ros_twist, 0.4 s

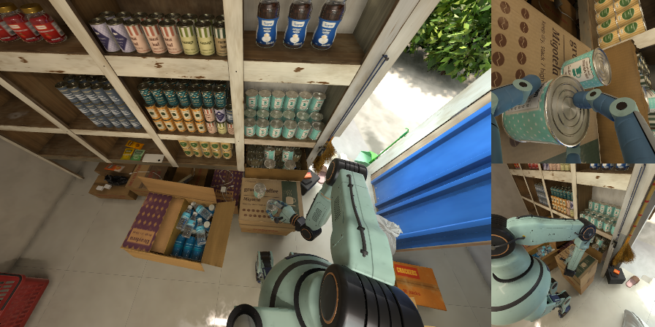R 346 70 138, 62 63 -47, 78 -44 44, 54, tips 0 -48 146, 7 4 144, -42 24 146. Base. Camera 40 213 1079, 52 2 -85, 4 -100 0

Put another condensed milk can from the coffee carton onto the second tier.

twist: {linear: {x: 0.000, y: 0.001, z: 0.033}, angular: {x: 0.00, y: 0.00, z: 0.00}}
gripper: {position: 0.037}
thumb: {thumb_x: 0.000, thumb_y: 0.000, thumb_z: 0.000}
index: {index_x: 0.008, index_y: 0.004, index_z: 0.010}
middle: {middle_x: 0.000, middle_y: -0.003, middle_z: -0.002}
cmd_vel: {linear: {x: 0.000, y: 0.000}, angular: {z: 0.000}}
